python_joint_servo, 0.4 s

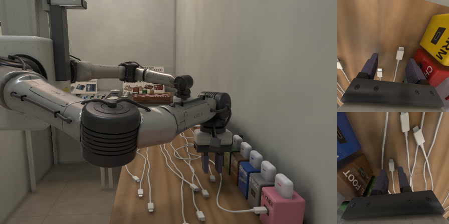R joints 75 43 -78 92 77 -94 137, 567 -258 33, 0 -5 -100, -100 0 0, 25. L joints 85 52 -92 91 -95 86 -51, 565 343 36, 0 5 -100, 100 0 0, 67. Torso joints 272. Base. Camera 392 -934 333, 8 98 -21, 100 -8 1
right.servo_j([1.305, 0.756, -1.354, 1.611, 1.346, -1.647, 2.397])
right.gripper.move(0.025)
left.servo_j([1.484, 0.912, -1.613, 1.583, -1.666, 1.495, -0.890])
left.gripper.move(0.067)
torso.move(0.272)
base.move(0.000, 0.000, 0.000)

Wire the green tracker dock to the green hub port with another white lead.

right.servo_j([1.272, 0.753, -1.363, 1.600, 1.320, -1.612, 2.391])
left.servo_j([1.455, 0.905, -1.620, 1.570, -1.685, 1.462, -0.892])
left.gripper.move(0.054)
